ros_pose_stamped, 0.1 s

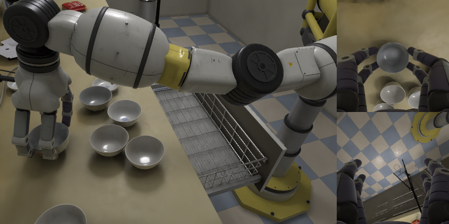R 334 -647 1174, 0 0 -100, 0 100 0, 202, tips 29 -117 235, 29 116 235, -29 116 235, -29 -116 235. L 936 771 946, 15 4 -99, 25 -97 0, 96, tips 29 60 235, 29 -61 235, -29 -60 235, -29 60 235. Camera 525 1184 1492, 13 -74 -66, -97 -24 7
right_pose: {position: {x: 0.3340, y: -0.6472, z: 1.1741}, orientation: {x: 0.000, y: 1.000, z: 0.000, w: 0.000}}
right_gripper: {position: 0.2017}
right_thumb: {thumb_x: 0.0295, thumb_y: -0.1166, thumb_z: 0.2347}
right_index: {index_x: 0.0295, index_y: 0.1164, index_z: 0.2347}
right_middle: {middle_x: -0.0295, middle_y: 0.1164, middle_z: 0.2347}
right_ring: {ring_x: -0.0295, ring_y: -0.1164, ring_z: 0.2347}
left_pose: {position: {x: 0.9362, y: 0.7706, z: 0.9461}, orientation: {x: -0.989, y: -0.127, z: -0.075, w: 0.009}}
left_gripper: {position: 0.0956}
left_thumb: {thumb_x: 0.0295, thumb_y: 0.0600, thumb_z: 0.2348}
left_index: {index_x: 0.0295, index_y: -0.0611, index_z: 0.2348}
left_middle: {middle_x: -0.0295, middle_y: -0.0604, middle_z: 0.2347}
left_ring: {ring_x: -0.0295, ring_y: 0.0602, ring_z: 0.2347}

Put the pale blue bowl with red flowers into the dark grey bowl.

right_pose: {position: {x: 0.3338, y: -0.6472, z: 1.1741}, orientation: {x: 0.000, y: 1.000, z: 0.000, w: 0.000}}
left_pose: {position: {x: 0.9365, y: 0.7701, z: 0.9464}, orientation: {x: -0.989, y: -0.127, z: -0.075, w: 0.009}}
left_gripper: {position: 0.0941}
left_thumb: {thumb_x: 0.0295, thumb_y: 0.0580, thumb_z: 0.2347}
left_index: {index_x: 0.0295, index_y: -0.0585, index_z: 0.2347}
left_middle: {middle_x: -0.0295, middle_y: -0.0571, middle_z: 0.2348}
left_ring: {ring_x: -0.0295, ring_y: 0.0545, ring_z: 0.2348}
